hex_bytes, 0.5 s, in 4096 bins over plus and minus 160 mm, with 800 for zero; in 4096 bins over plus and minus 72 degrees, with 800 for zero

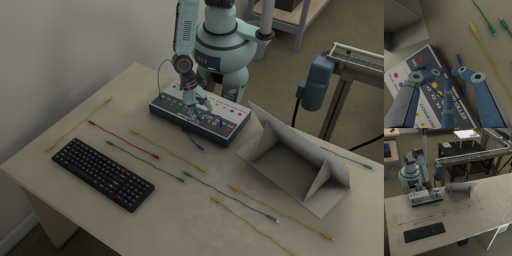R 35 1022 1047, 30 91 -28, -94 32 5, 17, tips 0 -16 147, 14 8 147, -14 8 147. Base. Camera 1147, 0 71 70, 100 0 0

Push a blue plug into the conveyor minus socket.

8BEAB8989A897749A2E21800800800800800800800800800800800800
